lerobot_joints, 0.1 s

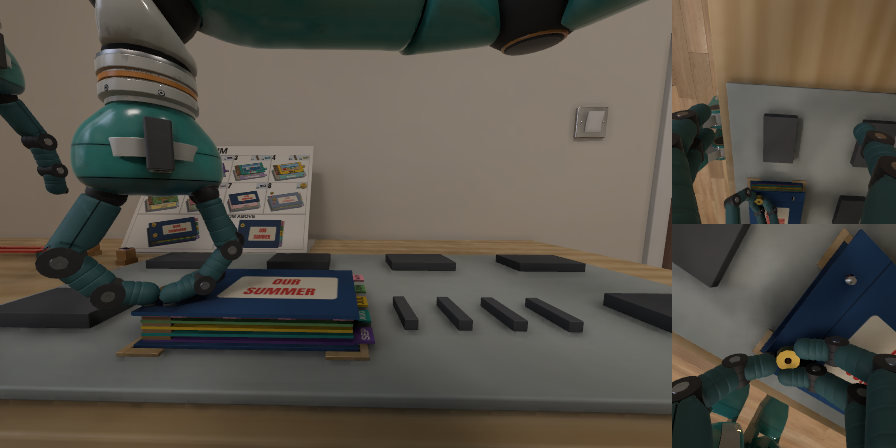R joints 127 19 -79 92 99 -86 151, 373 142 38, 0 0 -100, 63 -77 1, 6, tips 0 -14 129, 12 16 131, -12 2 129. L joints 111 103 -66 116 111 -98 -139, 415 361 143, 0 0 -100, 100 1 0, 124, tips 0 71 146, 12 -70 147, -12 -70 146. Torso joints 383. Base. Head 1 6. Camera 187 2 121, 99 2 -10, 2 -100 0
{"right_j1.pos": 127.1, "right_j2.pos": 18.7, "right_j3.pos": -79.0, "right_j4.pos": 92.0, "right_j5.pos": 99.4, "right_j6.pos": -85.6, "right_j7.pos": 151.0, "right_grip.pos": 5, "right_thumb_x.pos": 0.0, "right_thumb_y.pos": -14.1, "right_thumb_z.pos": 129.1, "right_index_x.pos": 11.5, "right_index_y.pos": 15.8, "right_index_z.pos": 130.8, "right_middle_x.pos": -11.5, "right_middle_y.pos": 2.1, "right_middle_z.pos": 129.3, "left_j1.pos": 110.9, "left_j2.pos": 103.4, "left_j3.pos": -65.7, "left_j4.pos": 115.6, "left_j5.pos": 110.9, "left_j6.pos": -98.4, "left_j7.pos": -138.5, "left_grip.pos": 98, "left_thumb_x.pos": 0.0, "left_thumb_y.pos": 71.2, "left_thumb_z.pos": 145.8, "left_index_x.pos": 11.5, "left_index_y.pos": -70.2, "left_index_z.pos": 146.7, "left_middle_x.pos": -11.5, "left_middle_y.pos": -69.8, "left_middle_z.pos": 146.2, "t1.pos": 383.4, "forward.pos": 0.0, "left.pos": 0.0, "turn_left.pos": 0.0, "pan.pos": 1.2, "tilt.pos": 5.8}

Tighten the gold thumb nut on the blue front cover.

{"right_j1.pos": 126.5, "right_j2.pos": 18.8, "right_j3.pos": -78.3, "right_j4.pos": 92.0, "right_j5.pos": 98.9, "right_j6.pos": -86.3, "right_j7.pos": 141.4, "right_grip.pos": 16, "right_thumb_x.pos": 0.0, "right_thumb_y.pos": -20.1, "right_thumb_z.pos": 129.1, "right_index_x.pos": 11.5, "right_index_y.pos": 21.8, "right_index_z.pos": 130.8, "right_middle_x.pos": -11.5, "right_middle_y.pos": 19.1, "right_middle_z.pos": 130.3, "left_j1.pos": 110.9, "left_j2.pos": 103.4, "left_j3.pos": -65.7, "left_j4.pos": 115.6, "left_j5.pos": 110.9, "left_j6.pos": -98.4, "left_j7.pos": -138.5, "left_grip.pos": 98, "left_thumb_x.pos": 0.0, "left_thumb_y.pos": 71.5, "left_thumb_z.pos": 145.9, "left_index_x.pos": 11.5, "left_index_y.pos": -69.6, "left_index_z.pos": 146.3, "left_middle_x.pos": -11.5, "left_middle_y.pos": -69.9, "left_middle_z.pos": 146.1, "t1.pos": 383.4, "forward.pos": 0.1, "left.pos": -0.2, "turn_left.pos": 0.0, "pan.pos": 1.3, "tilt.pos": 5.8}
